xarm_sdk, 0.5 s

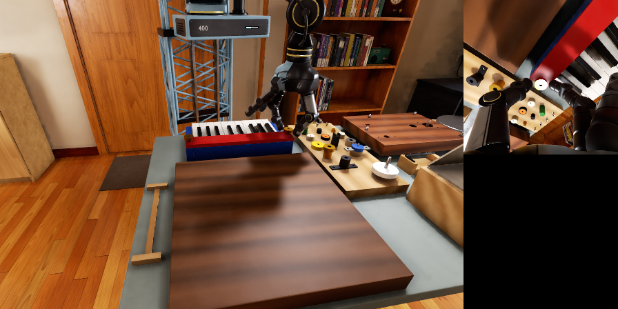R 628 29 58, -1 1 -100, -94 -35 0, 31, tips 0 -28 176, 30 125 157, 0 26 178, -30 124 157. Camera 1136 -387 337, -78 37 -51, 42 91 1
arm.set_servo_cartesian([627.8, 29.4, 57.7, 179.8, 0.4, -69.6])
arm.set_gripper_position(174)
arm.move_thumb(0.0, -28.2, 175.9)
arm.move_index(30.3, 124.9, 156.8)
arm.move_middle(0.0, 26.4, 178.0)
arm.move_ring(-30.3, 124.3, 156.9)

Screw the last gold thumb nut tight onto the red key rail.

arm.set_servo_cartesian([627.5, 29.4, 57.3, 179.8, 0.3, -70.0])
arm.set_gripper_position(119)
arm.move_thumb(0.0, -22.2, 175.9)
arm.move_index(30.3, 125.0, 157.1)
arm.move_middle(0.0, 20.4, 178.0)
arm.move_ring(-30.3, 124.4, 156.9)
